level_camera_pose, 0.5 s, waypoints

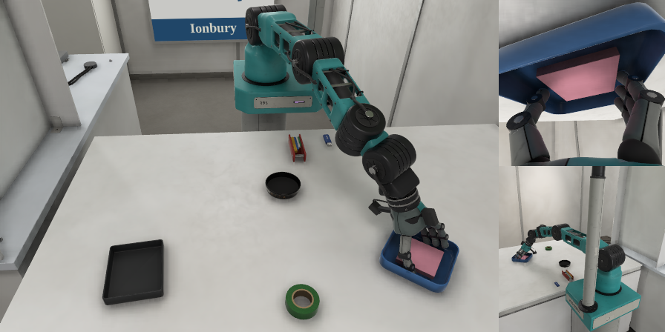R 353 611 492, 41 86 -31, 72 -10 69, 84, tips 0 -50 123, 19 48 124, 0 49 123, -19 49 123. Camera 635, 0 61 79, 100 0 0
R588653373541586469572490569084t500500500i500500500m500500500r500500500

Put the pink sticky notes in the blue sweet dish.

R588651373542586469572489569078t500504500i500499500
